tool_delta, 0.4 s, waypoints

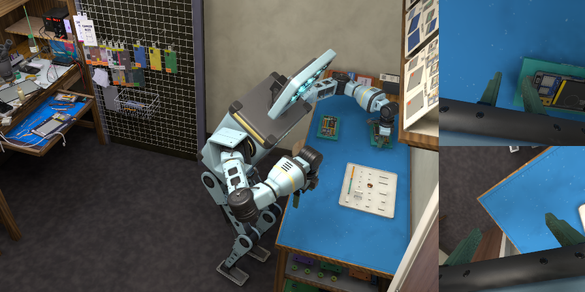R 338 1272 1188, 0 100 0, 61 0 79, 110. L 831 1430 1712, 0 100 0, 27 0 96, 35. Base. Camera 2329, 0 65 76, 100 0 0

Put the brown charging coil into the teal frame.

R500500501 L516350507500501507500 B500500500
